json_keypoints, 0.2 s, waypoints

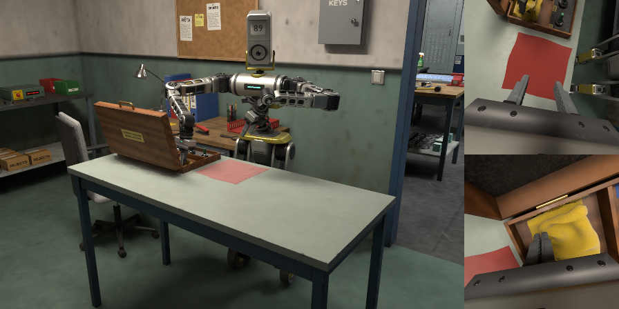R 495 -202 34, 18 -6 -98, -30 -95 1, 3. L 418 114 206, -8 -53 -85, -99 14 0, 49. Base. Camera 2037 950 680, -83 -47 -30, -49 87 -1
{"right": {"points": [472.9, -194.8, 152.0, 498.1, -191.5, 34.1, 491.2, -213.4, 34.3]}, "left": {"points": [427.1, 177.4, 308.1, 383.8, 119.3, 206.5, 451.8, 109.4, 206.3]}, "base": [0.0, 0.0, 0.000]}

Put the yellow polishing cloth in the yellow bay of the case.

{"right": {"points": [474.7, -191.5, 151.3, 503.3, -188.6, 34.0, 495.0, -213.1, 34.2]}, "left": {"points": [427.2, 177.5, 308.0, 383.8, 119.4, 206.4, 451.8, 109.5, 206.2]}}
